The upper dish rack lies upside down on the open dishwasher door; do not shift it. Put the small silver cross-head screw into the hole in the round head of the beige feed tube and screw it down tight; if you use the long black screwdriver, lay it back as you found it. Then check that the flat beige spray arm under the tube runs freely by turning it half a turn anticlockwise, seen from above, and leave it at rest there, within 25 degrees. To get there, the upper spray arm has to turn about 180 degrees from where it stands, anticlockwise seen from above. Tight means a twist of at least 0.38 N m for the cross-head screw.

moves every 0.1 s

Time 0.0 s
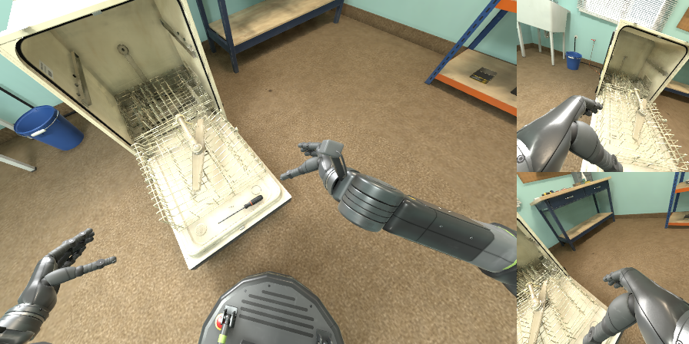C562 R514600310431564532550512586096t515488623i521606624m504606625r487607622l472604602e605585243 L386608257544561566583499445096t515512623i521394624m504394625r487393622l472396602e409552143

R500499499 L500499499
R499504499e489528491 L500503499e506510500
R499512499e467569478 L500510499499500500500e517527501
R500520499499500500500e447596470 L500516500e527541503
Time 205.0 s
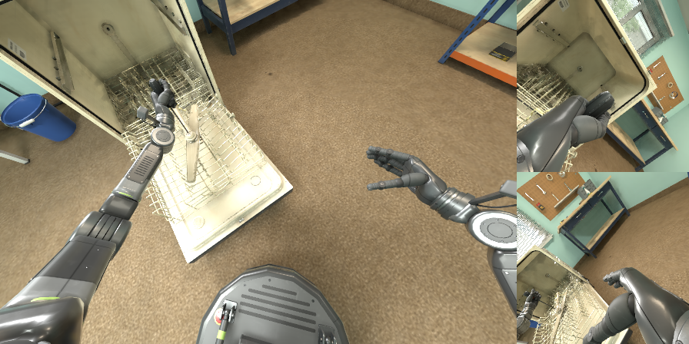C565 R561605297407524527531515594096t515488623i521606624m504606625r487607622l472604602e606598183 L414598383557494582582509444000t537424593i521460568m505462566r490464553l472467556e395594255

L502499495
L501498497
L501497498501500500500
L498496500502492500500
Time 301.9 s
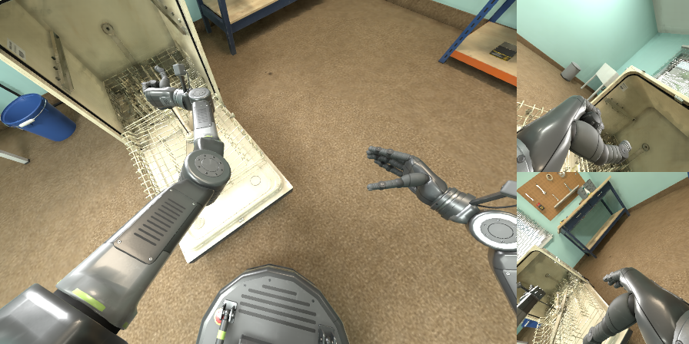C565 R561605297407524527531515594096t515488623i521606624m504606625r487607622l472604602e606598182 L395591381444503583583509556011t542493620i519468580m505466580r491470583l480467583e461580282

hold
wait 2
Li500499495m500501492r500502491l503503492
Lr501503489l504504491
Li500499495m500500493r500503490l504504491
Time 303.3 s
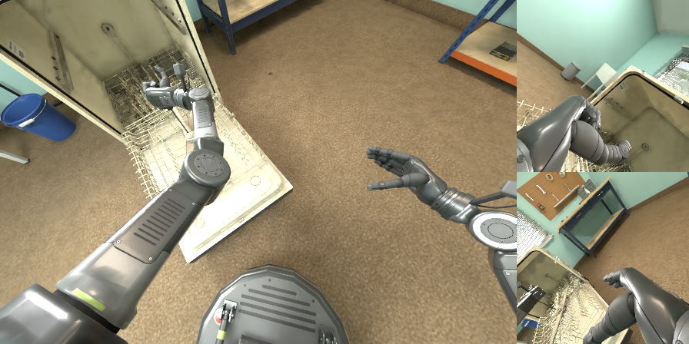C565 R561605297407524527531515594096t515488623i521606624m504606625r487607622l472604602e606598182 L395591382444503583583508556015t542493620i520462568m505463568r491469565l481470565e460580282

Li499498496m500498495r499498496l501498495
Lr499498496l502499495
Li500498495r499498495l502499494
L499500498
L499504499
L500508499499502500500
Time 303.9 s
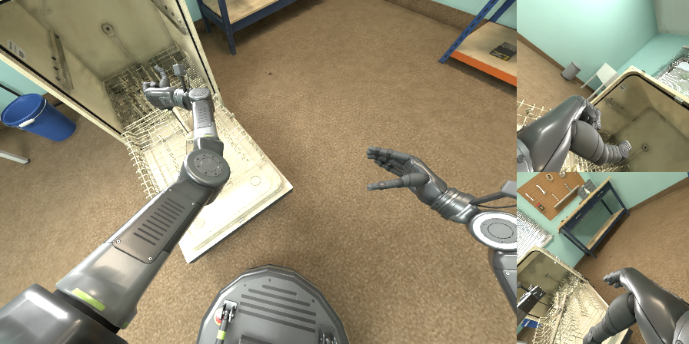C565 R561605297407524527531515594096t515488623i521606624m504606625r487607622l472604602e606598182 L395592382444503583583508556016t542493620i520461567m505463567r491468564l481470564e460580283

L503510501499511500500e504521486
L508509503499522500500e510536473
L512509504500530501500e510540467
L516508503501535501500e508534468
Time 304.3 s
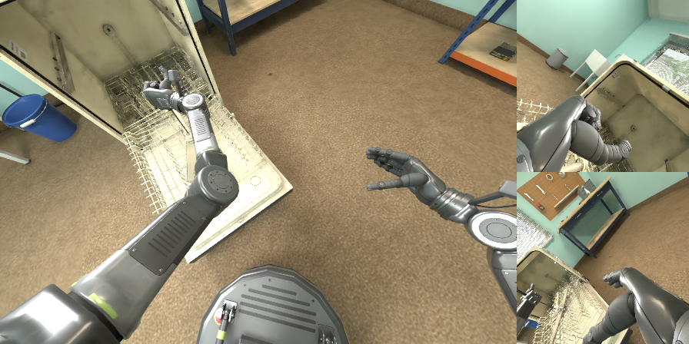C565 R561605297407523527531515594096t515488623i521606624m504606625r487607622l472604602e606598183 L398592385466504594594507534016t542493620i520461566m506463567r491468564l481469564e464589276

L517508500501538501500i501497497m500497497r499497497
L518507498502540501500
L517506496502542502500m499497497r499498496e475531479
L515506493502543501500i500498496m499498496r498499494e442545472
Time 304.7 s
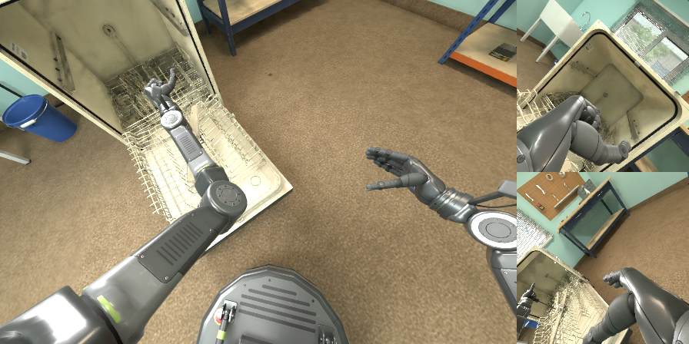C565 R561605297407523527531515594096t515488623i521606624m504606625r487607622l472604602e606598183 L407592386518504598598508482018t542493620i521459567m506461567r491467565l482469564e466595270

L514505490502543501500i500498495m499498494r498499493e407551463
L516506487502544501500i500499494m499499493r498500492e388537463
L517508485501545501500
L513508483500545501500
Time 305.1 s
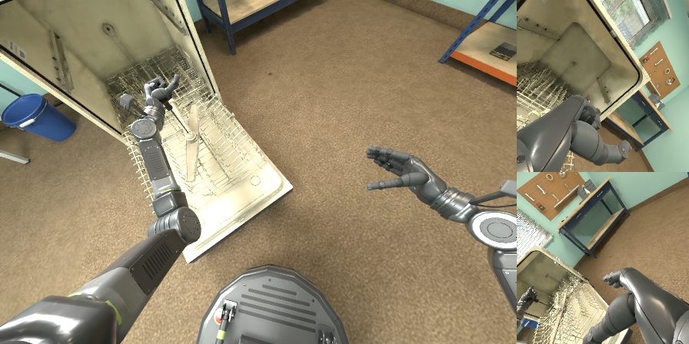C565 R561605297407524527531515594096t515488623i521606624m504606625r487607622l472604602e606598183 L416592381568504573573507432017t542493620i521460566m505461566r491467564l481469563e430607259

L510508482501545500500i500498496m501497496r500497496
L506508482502541500500
L502508484502534500500i499498496
L501508485502530499500m500498495r499498495
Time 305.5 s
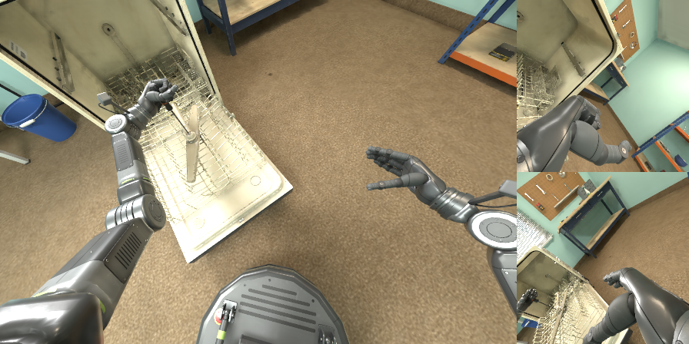C565 R561605297407524527531515594096t515488623i521606624m504606625r487607622l472604602e606598183 L420593374596505528528507404018t542493620i521459566m506461567r492467565l482469564e413596267

L501507487501524499500i499499495m500499494r498499493
L500507491501514500500i499499494m499499493r497500492
L500508495501506500500
hold
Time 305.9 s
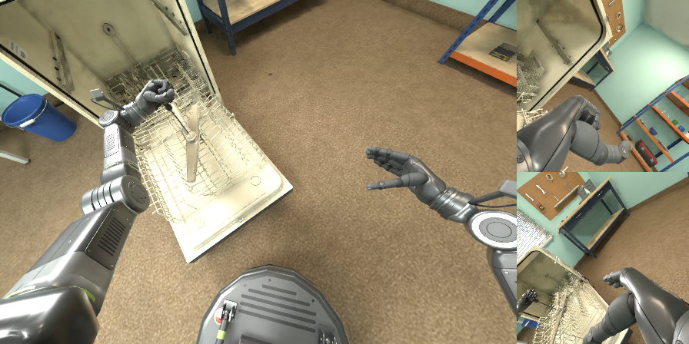C565 R561605297407523527531515594096t515488623i521606624m504606625r487607622l472604602e606598183 L421592370600504509509508401017t542493620i520460566m506462566r491468564l482470564e409586274

L499508497
hold
Li500503503m500502505r500501506l502499506
Li500502504m500500508r500499509l501497509
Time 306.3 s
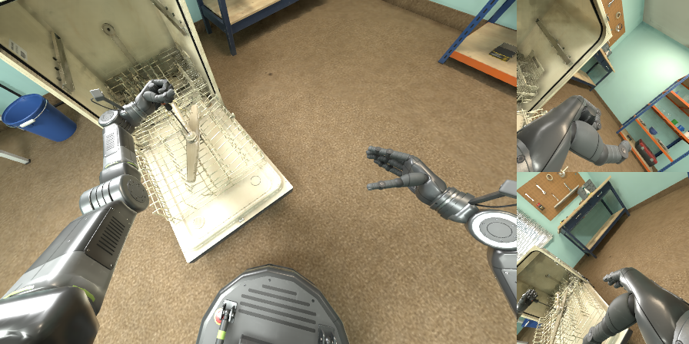C565 R561605297407524527531515594096t515488623i521606624m504606625r487607622l472604602e606598183 L420593370600504509509508401015t542493620i520462568m506463569r491468568l482470567e409586274

Li500502505m500499509r500499509l501497509
L500500497t500502500i500501505m500498510r500499508l501496508
Lt500501500i500502503m500502504r500502504l502499504
Lt499500500i500503502m500504501r500503502l503501503
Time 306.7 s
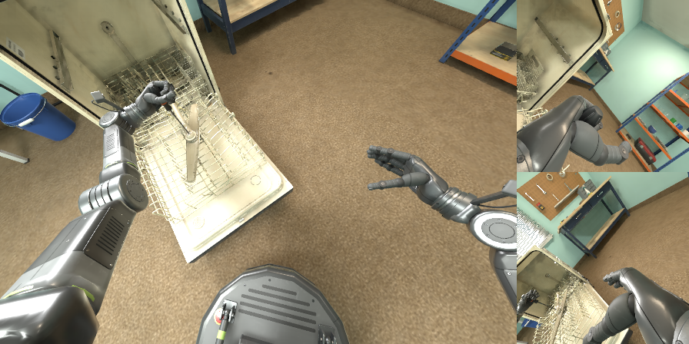C565 R561604297407524527531515594096t515488623i521606624m504606625r487607622l472604602e607598182 L420594369600504508507508401015t542494620i520464574m506463579r491468577l481467576e409585273

R500500499 Lt500499500i500503502m500505501r500503502l502501503
Li500502503r500502503l502499504
Li500502503m500501501r500501504l502498505
R500500499 Li500502504l502498504
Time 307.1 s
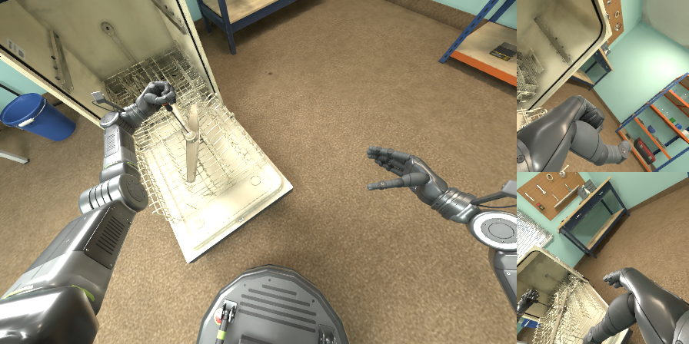C565 R561604297407524527531515594096t515488623i521606624m504606625r487607622l472604602e607598182 L421594369600503507507508401011t542493620i520467577m506467580r491470582l481468581e409585273

Li500502504
Li500501503m500500501l502498501
hold
hold
L500499503500491500500
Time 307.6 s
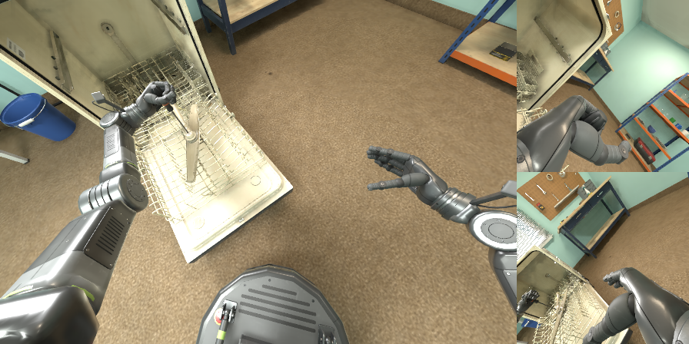C565 R561605297407524527531515594096t515488623i521606624m504606625r487607622l472604602e607598182 L421594369600503507507508401010t542493620i520468581m506467580r491470582l480467583e409585273

L499498507500481500500
L499498508500476500500
L498496510500473500500
L494497513500465500500
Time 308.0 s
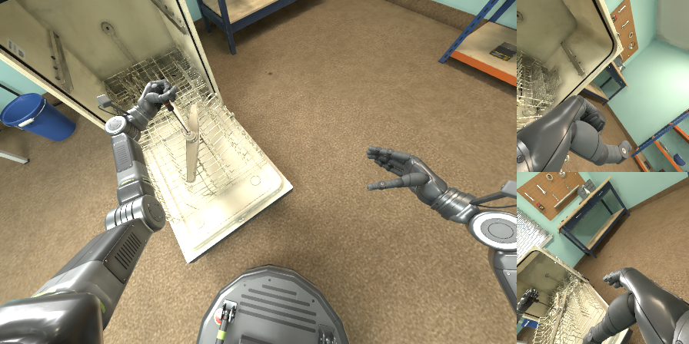C565 R561605297407524527531515594096t515488623i521606624m504606625r487607622l472604602e607598182 L420593374593504537537508407010t542493620i520468581m506467580r491470582l480467583e416599263

L490497515500458500500
L488496512501458499500e535522481
L489494509502464499500
L489495507502468500500
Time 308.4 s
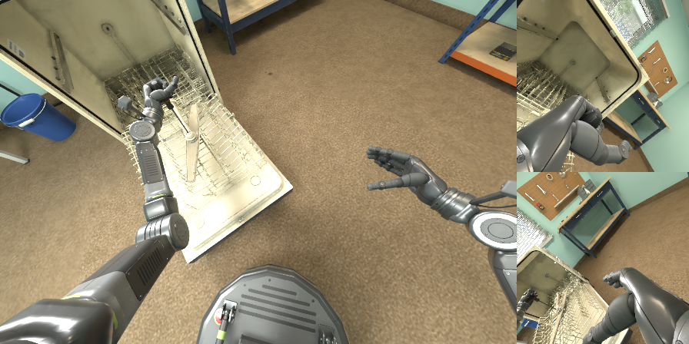C565 R561605297407524527531515594096t515488623i521606624m504606625r487607622l472604602e607598182 L413592381560503580580509440010t542493620i520468581m506467581r491470582l480467583e430609256

L487495507501465500500
L484497506500460499500
L486499504499458499500
L488501502499458500500e560443537
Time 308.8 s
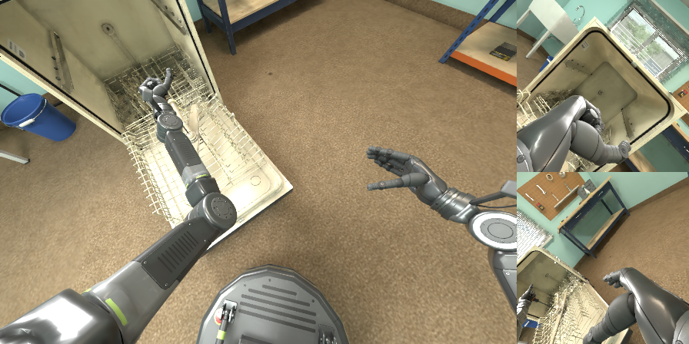C565 R561605297407524527531515594096t515488623i521606624m504606625r487607622l472604602e606598182 L404591383511502599599509489010t542493620i520468581m506467581r491470582l480467583e463597267

L489501500499459500500e527452532
L489502498498462499500e499468527
L489501496499465498500e479477526
L489502496499470498500e467480526
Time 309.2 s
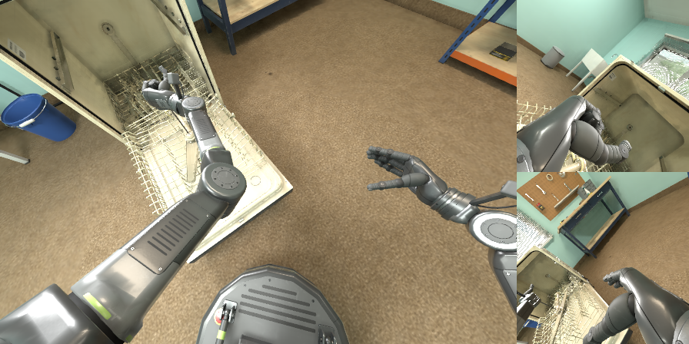C565 R561605297407524527531515594096t515488623i521606624m504606625r487607622l472604602e606598182 L397591382458502591591509542010t542493620i520468581m506467581r491470582l480467583e467583278

L493500497499482499500
L498499499499493500500
hold
L500499500
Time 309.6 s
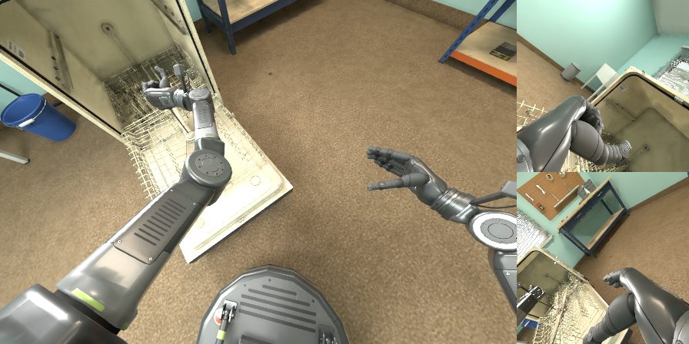C565 R561605297407524527531515594096t515488623i521606624m504606625r487607622l472604602e606598182 L395591381444503583582509556010t542493620i520468581m506467581r491470582l480467583e461580282

hold
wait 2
L499499500
hold
hold
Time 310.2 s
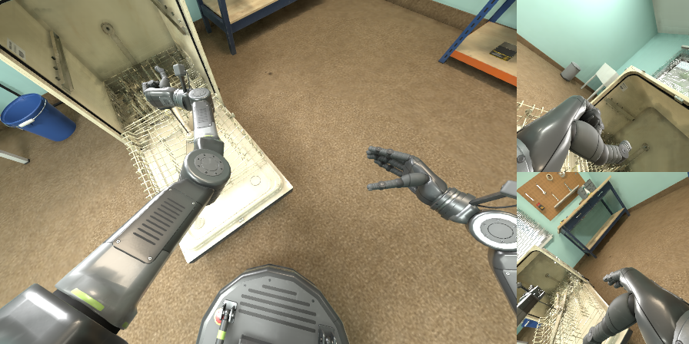C565 R561605297407524527531515594096t515488623i521606624m504606625r487607622l472604602e606598182 L395592381444503583583509556010t542493620i520468581m506467581r491470582l480467583e461580282

hold
Li500499495m500500493r500502492l503503493
Lm500501492r500503489l503504491
Li500499495m500500492r500503490l503504491
Li500498496m500499493r500500493l503503491
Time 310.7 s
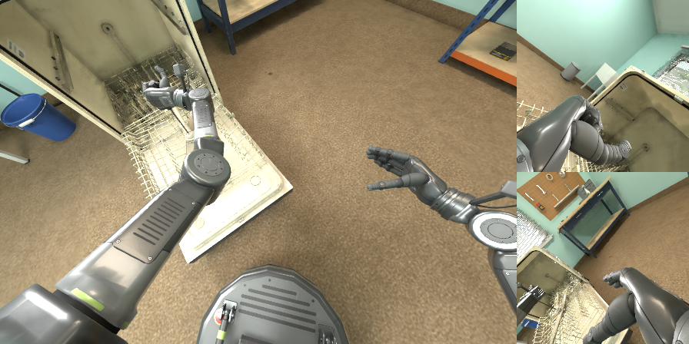C565 R561605297407524527531515594096t515488623i521606624m504606625r487607622l472604602e606598182 L395592381444503583583509556011t542493620i520467575m506467572r492473571l481471574e461580282

Li500498496m500499494r499499495l503502491
Li500498496m499498494r499498496l503502491
Li500498497r499497497l503501491
Li500498497m499496498r499497497l503500493
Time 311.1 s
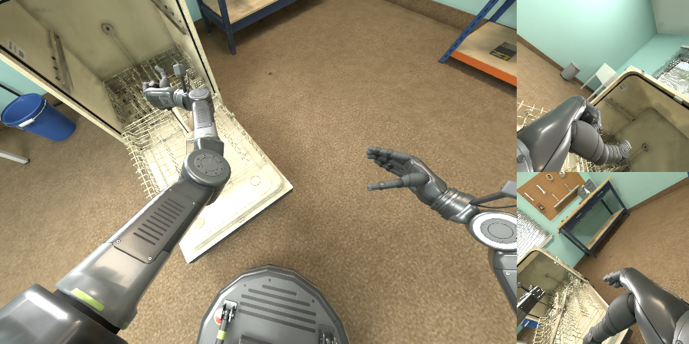C565 R561605297407524527531515594096t515488623i521606624m504606625r487607622l472604602e606598182 L395592381444503583583509556012t542493620i520465570m505467568r491470566l482473564e461580282

Li500497497m500495500r499497497
Li500497497m500495501r499497497
Lm501495500r499497497
Li500498496
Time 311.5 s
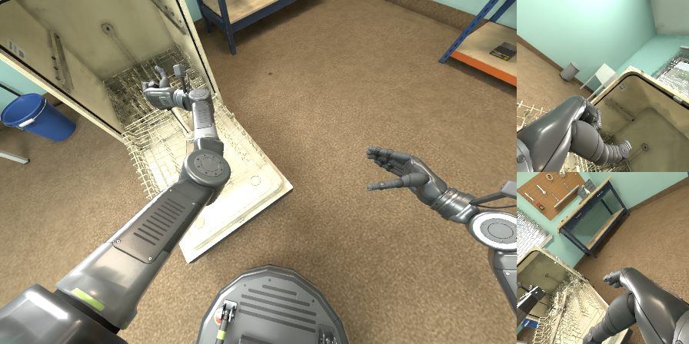C565 R561605297407524527531515594096t515488623i521606624m504606625r487607622l472604602e606598182 L395592381444503583583510555015t542493620i520462569m506464570r491468565l483472563e461580282

hold
L500502499
L500508499
L502511500500505498500e497511494
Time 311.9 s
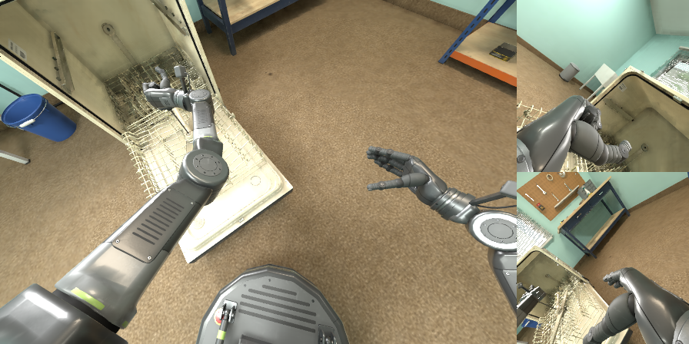C565 R561605297407524527531515594096t515488623i521606624m504606625r487607622l472604602e606598183 L394592382445503583583510555015t542493620i520462569m506463570r491468565l483472563e460580283

L506511502500516498500e508527480
L510510504500525498500e513537470
L514508504501532499500e511536468
L517507502501536499500i501498496m498499493r499498495
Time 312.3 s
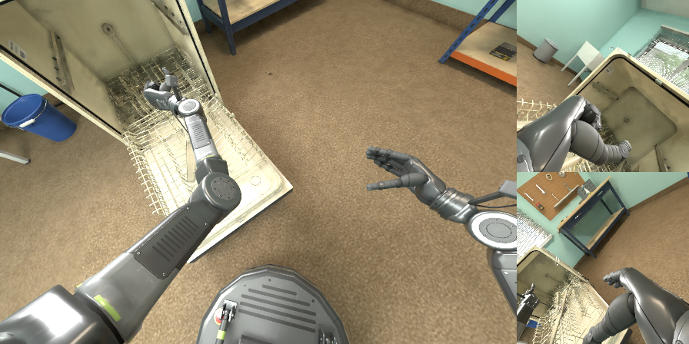C565 R561605297407524527531515594096t515488623i521606624m504606625r487607622l472604602e606598183 L400594385478505597597509522016t542493620i520462568m506461570r491468565l483473563e464590274

L518504499502538500500m498500491
L516501496502538500500i501498495r498499494l502500497
L514501494501537500500r497499494l503499496e471527481
L513501492501538501500i500499495m499499495r497499494l503499496e443537475
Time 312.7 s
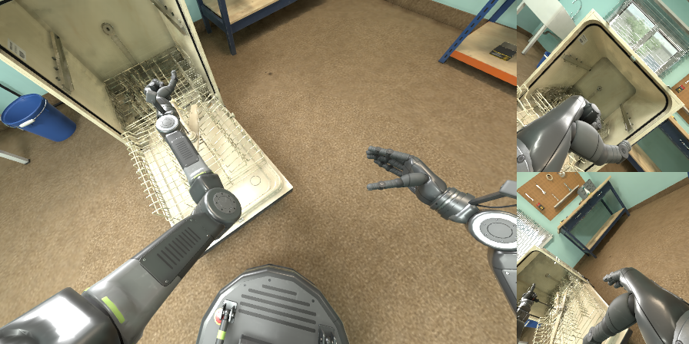C565 R561605297407524527531515594096t515488623i521606624m504606625r487607622l472604602e606598183 L409593384528503596596508472016t542493620i521462567m505463567r491468563l482473561e463598267

L512501490500539501500i499498495l503499496e417538470
L512502489500540501500e403525473
L512504487499540501500e411507484
L510504486499539502500t498500500i501497498r500496499
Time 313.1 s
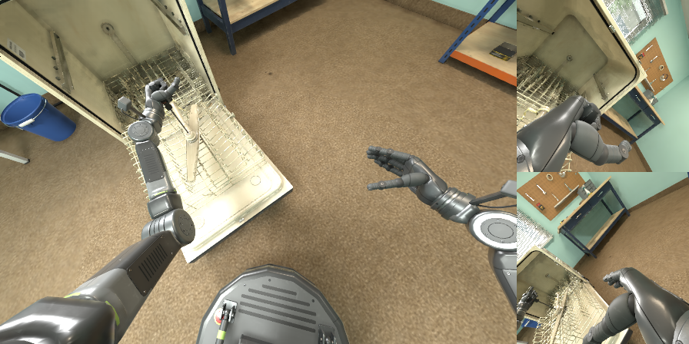C565 R561605297407524527531515594096t515488623i521606624m504606625r487607622l472604602e607598183 L416593379573503569568507427015t542493620i520462566m504463567r490469563l482473560e431608258

L508504485500539502500i501496499r501495500
L506504484501538501500r500495501
L502504485501534501500
L501504487501529501500i501498497r498497498
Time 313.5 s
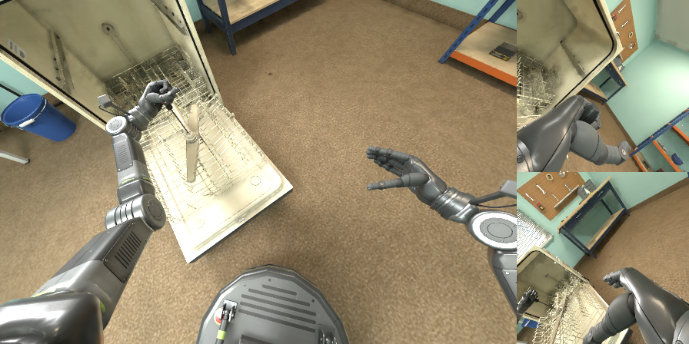C565 R561605297407524527531515594096t515488623i521606624m504606625r487607622l472604602e606598183 L420594373596503527527508404017t540493620i521460568m504463567r492466566l483472560e414597265

L500504488501525501500i500498495r498498495
L500504491501518501500
L499504494
Lt502500500
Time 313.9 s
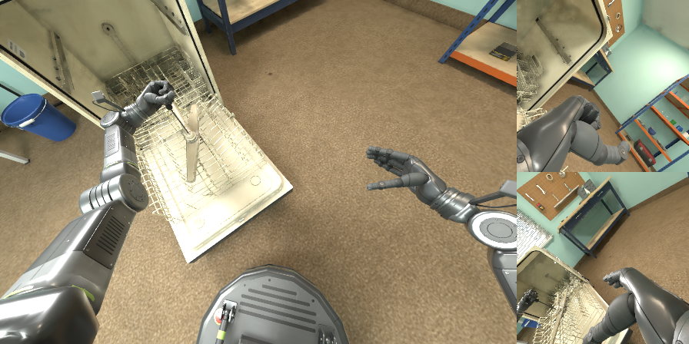C565 R561605297407524527531515594096t515488623i521606624m504606625r487607622l472604602e606598183 L420593370600503509508508401016t540493620i520460567m504463567r491467565l483473560e409585274

Li500499495
Li499499494
Li500503503m500500507r500499508l502499508
Lm501499509r500498509l502498509
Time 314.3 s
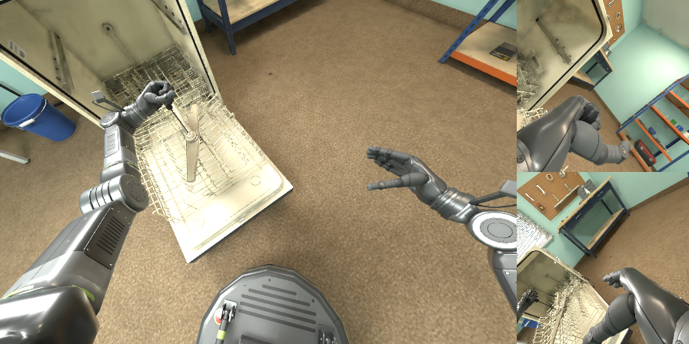C565 R561605297407524527531515594096t515488623i521606624m504606625r487607622l472604602e606598183 L420594369600504509508508401015t542493620i520462569m504463571r491467570l483473565e409585274

Li501501505m501498509r499498509l502497509
Li500500506m501498509r499499507l501496509
Li500501505m500502503r500502504l502499505
L500498498i499502504m499505501r501504502l502501503
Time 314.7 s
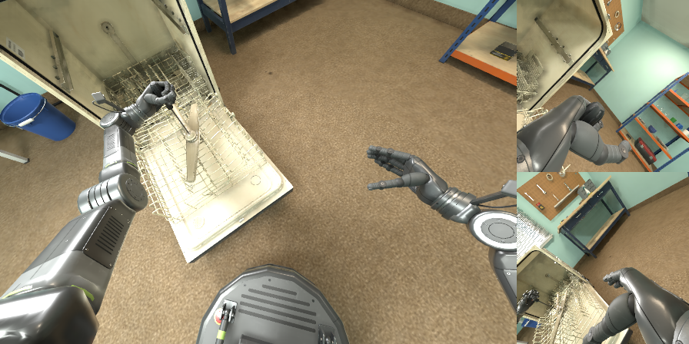C565 R561604296407524527531515594096t515488623i521606624m504606625r487607622l472604602e607598182 L420595369600504508507509401014t542493620i521464577m505463580r491466579l483471574e409585273

Li499503502m499505500r501504501l503502502
Li499503502m500503501r500503502l501499505
Li500503502r500502503l500496508
Li500502502m501500500l500495507
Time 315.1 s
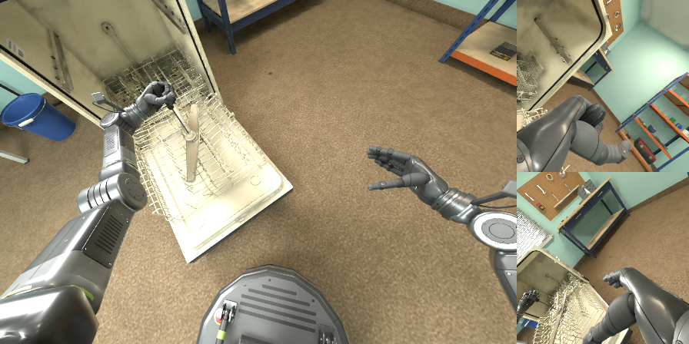C565 R561604296407524527531515594096t515488623i521606624m504606625r487607622l472604602e607598182 L420595369600504507507509401011t542493620i520467580m505467581r492469582l482470580e408584274

hold
Lr499501500l501497502
hold
L501499499
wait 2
L502498498
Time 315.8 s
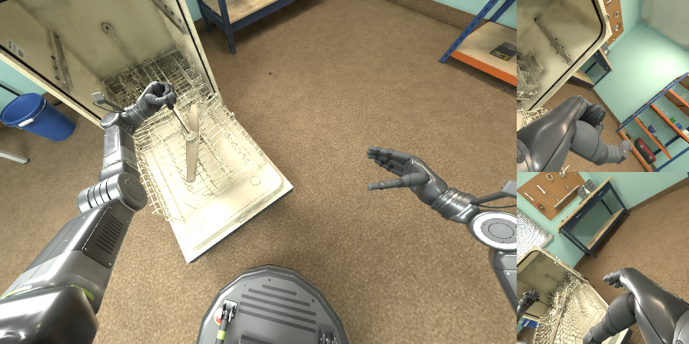C565 R561605296407524527531515594096t515488623i521606624m504606625r487607622l472604602e607598182 L420595369600504507507509401010t542493620i520468580m506467580r491469583l480467583e409584274

hold
hold
hold
L499497503500491500500
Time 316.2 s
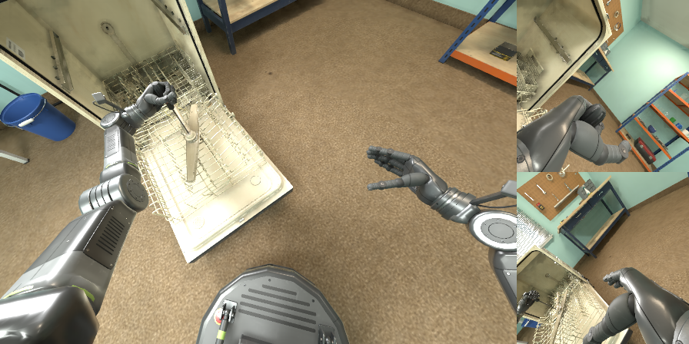C565 R561605297407524527531515594096t515488623i521606624m504606625r487607622l472604602e607598182 L421595369600504507507509401010t542493620i520468580m506467580r491469583l480467583e409585273

L499495507500482500500
L499495508500477500500
L497493511500472499500
L495493512500468499500
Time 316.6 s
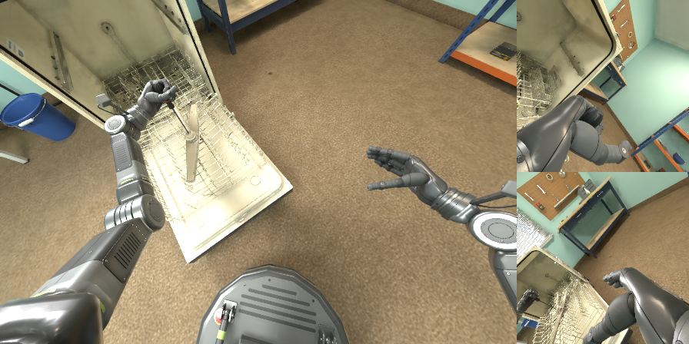C565 R561605297407524527531515594096t515488623i521606624m504606625r487607622l472604602e607598182 L420593374593504537536508407010t542493620i520468580m506467580r491469583l480467583e416599263

L493495511500466499500
L493496508501471500500
L496497504501482500500
hold
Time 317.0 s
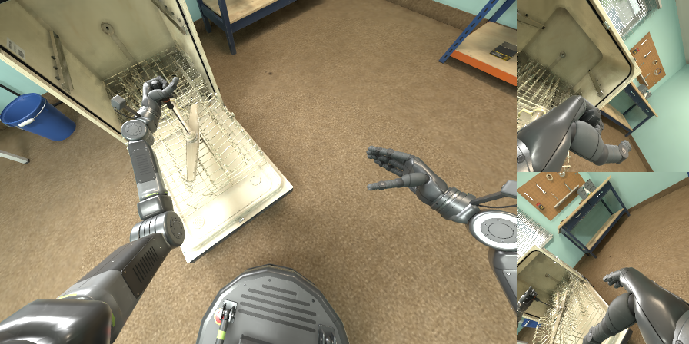C565 R561605297407524527531515594096t515488623i521606624m504606625r487607622l472604602e607598182 L416591379572504569568509428010t542493620i520468580m506467580r491469583l480467583e425607256

hold
hold
hold
Lt495500501i500499496m500499496r500500496l502500496
Lt485500502i500499495m500501492r501503489l504504491
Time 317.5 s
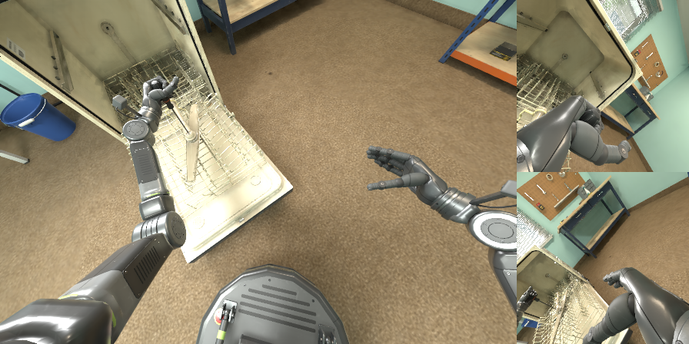C565 R561605297407524527531515594096t515488623i521606624m504606625r487607622l472604602e607598182 L416591379572504570569509428011t539493621i520467578m506466578r491469580l480468581e425607256

Lt485500501i500499495m500501492l504504491
Lt486499501i500499496m500500492r500502491l503504491
Li500498496m500500493r499500494l502503490
Li500498496m500499493r499499495l502502490
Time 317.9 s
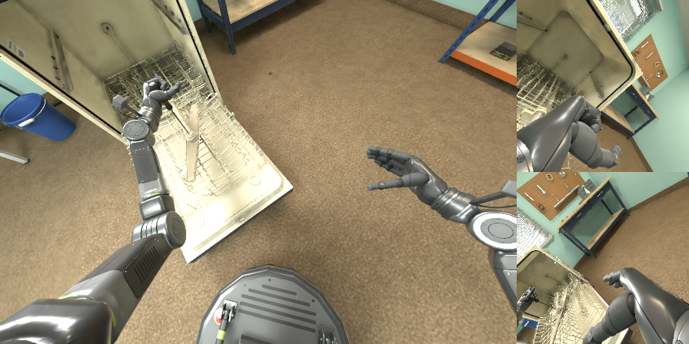C565 R561605297407524527531515594096t515488623i521606624m504606625r487607622l472604602e607598182 L416591379572504570569509428010t523492622i520465572m506467569r491472568l482473569e425607256

Li500498496m499498495r499498496l502501491
Li500498497m499496498r500497497
Li500498497m499495500r500497497
Li500497497m500494502r499497497
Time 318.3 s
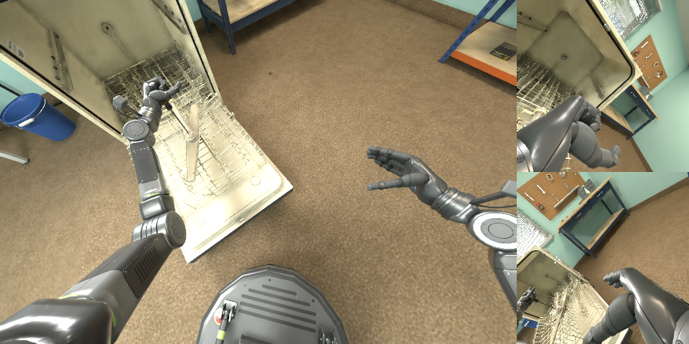C565 R561605297407524527531515594096t515488623i521606624m504606625r487607622l472604602e607598182 L416591379572503570569509428012t522492622i520463569m505465569r492469566l482473563e425607256

Lm500494502
Li500498497m501495501r499498497l502500498
hold
hold
hold
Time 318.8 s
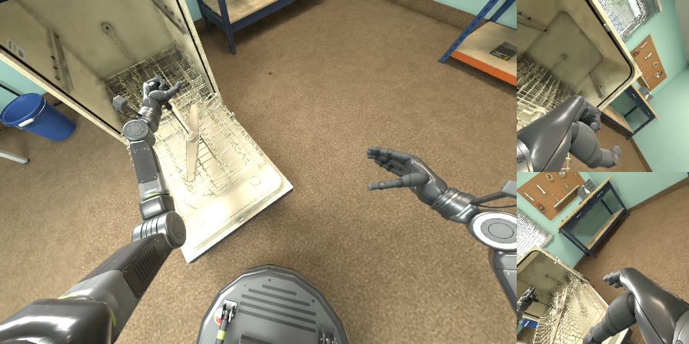C565 R561605297407524527531515594096t515488623i521606624m504606625r487607622l472604602e607598182 L416591379572503570569510428015t522492622i520462569m506461572r491468565l482473563e425607256

L499499499
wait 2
Lt493487502i501498496m500499497
Lt493474501i501499495m500499496
Lt495470498
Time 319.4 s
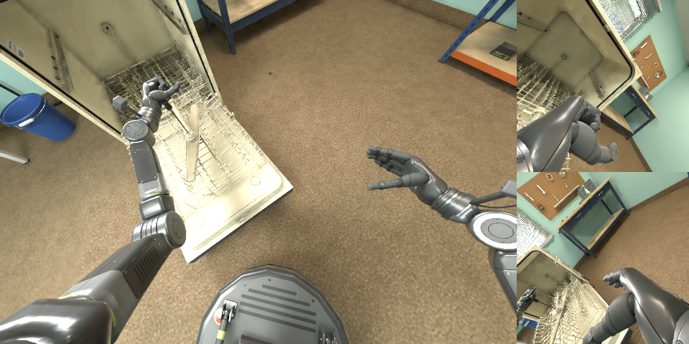C565 R561605297407524527531515594096t515488623i521606624m504606625r487607622l472604602e607598182 L416591379572503570569510428004t517480624i520462568m506461572r491468565l482473563e425607256

Lt501468493i501499494
Lt505468486m500498496
Lt506470483i500498495
Lt506473480i499498496
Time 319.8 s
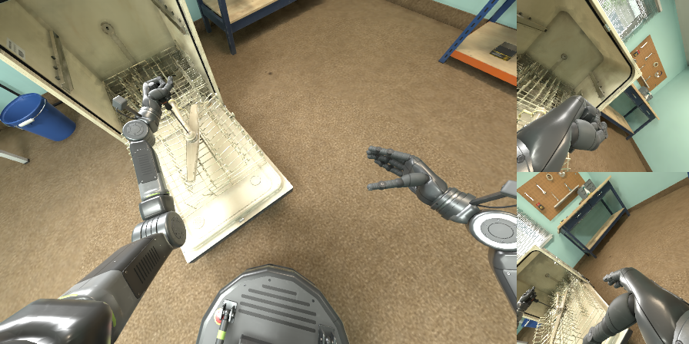C565 R561605297407524527531515594096t515488623i521606624m504606625r487607622l472604602e607598182 L416591379572503570569510428000t518443613i521462567m506462571r491468565l483473563e425607256

Lt505476480i498498496
Lt507477481i498498495
Lt508478481i497499494m500499497
hold
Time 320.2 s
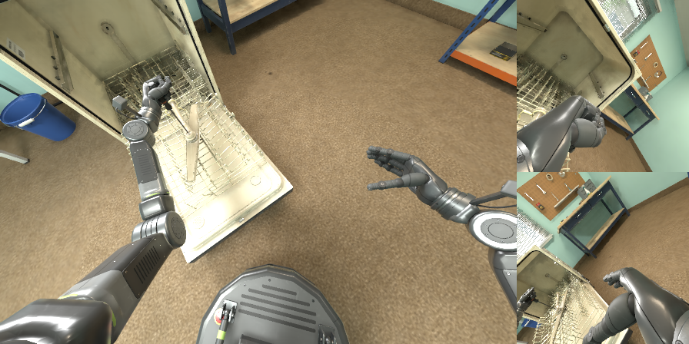C565 R561605297407524527531515594096t515488623i521606624m504606625r487607622l472604602e607598182 L416591379572503570569510428000t519438608i520460568m506461571r491468565l482473563e425607256

hold
L499502500499501499500
L499505500499502499500
L499508499
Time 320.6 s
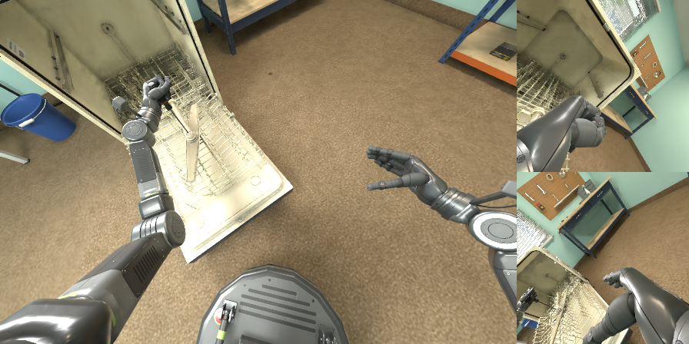C565 R561605297407524527531515594096t515488623i521606624m504606625r487607622l472604602e607598183 L416592379573502568568510427000t519438608i520460568m506461571r491468565l482473563e425607257

L500510499498502500500
L501510499
hold
hold
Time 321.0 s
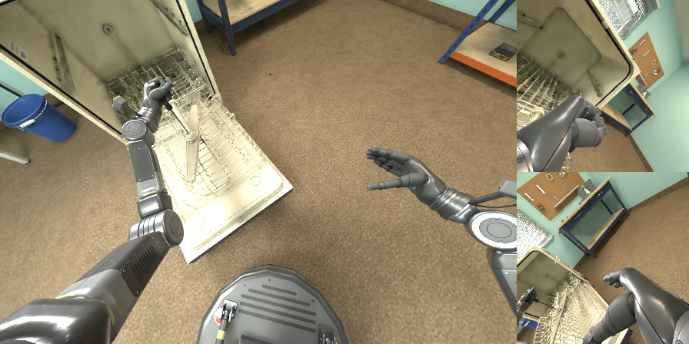C565 R561605297407523527531515594096t515488623i521606624m504606625r487607622l472604602e606598183 L416592380574504567566510426000t519437608i520460568m506461571r491468565l483473563e424606258

hold
L502510495499510498500
L504510492499518498500
L502510492500515498500
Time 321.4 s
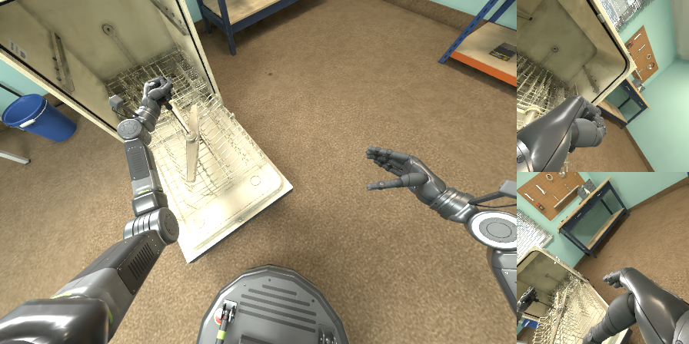C565 R561605297407524527531515594096t515488623i521606624m504606625r487607622l472604602e606598183 L417592378581505558557510419000t519437608i520460568m506461571r491468566l483473563e420604259

hold
hold
hold
L502510495498510498500
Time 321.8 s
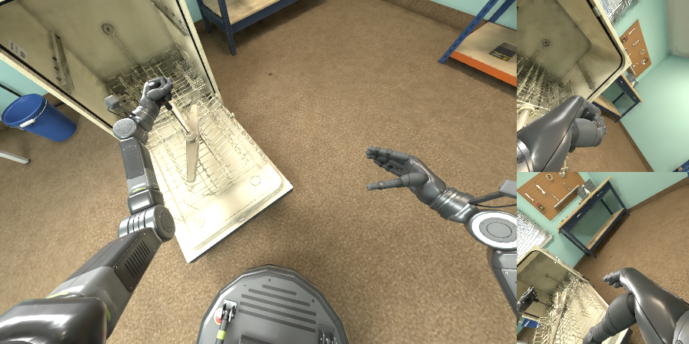C565 R561605297407524527531515594096t515488623i521606624m504606625r487607622l472604602e606598183 L418592377584504554553511416000t519437608i520460568m506461571r491468566l483473563e419604260

L503510491498518498500
L501510492499515498500
L500510495499507498500
hold
